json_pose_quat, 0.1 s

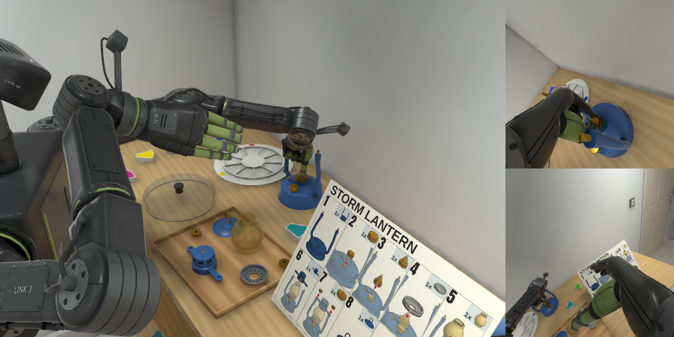R 378 -7 452, 34 73 -60, 91 -41 2, 96, tips 15 -12 123, 21 106 124, 4 106 125, -13 107 122, -28 104 102. L 617 420 88, 0 0 -100, -3 -100 0, 3, tips 14 -34 124, 18 -60 126, 7 -45 69, -9 -41 62, -21 -40 56. Base. Camera 414 -817 870, 5 85 -53, 100 -7 -2
{"right": {"position": [0.378, -0.007, 0.452], "rotation": [0.237, -0.749, -0.489, -0.380], "gripper": 0.096, "thumb": [0.015, -0.012, 0.123], "index": [0.021, 0.106, 0.124], "middle": [0.004, 0.106, 0.125], "ring": [-0.013, 0.107, 0.122], "little": [-0.028, 0.104, 0.102]}, "left": {"position": [0.617, 0.420, 0.088], "rotation": [0.001, -1.000, 0.016, 0.001], "gripper": 0.003, "thumb": [0.014, -0.034, 0.124], "index": [0.018, -0.060, 0.126], "middle": [0.007, -0.045, 0.069], "ring": [-0.009, -0.041, 0.062], "little": [-0.021, -0.040, 0.056]}, "base": [0.000, 0.000, 0.000]}

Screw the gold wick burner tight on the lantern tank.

{"left": {"position": [0.617, 0.419, 0.087], "rotation": [0.001, -1.000, 0.016, 0.002], "gripper": 0.000, "thumb": [0.012, -0.050, 0.121], "index": [0.021, -0.046, 0.121], "middle": [0.007, -0.045, 0.068], "little": [-0.021, -0.040, 0.055]}}
